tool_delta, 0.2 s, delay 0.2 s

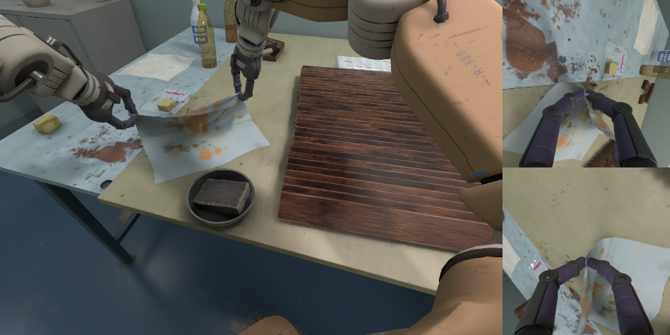R -32 307 585, -20 91 37, 44 42 -79, 0, tips 0 -7 146, 0 7 146. L -288 304 470, 4 76 65, 8 -65 76, 0, tips 0 5 146, 0 -7 148. Camera 1178, 0 72 69, 100 0 0

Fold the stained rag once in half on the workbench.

R502510492495500502501t500533476i500454463 L488492482505501501500t500466476i500548459
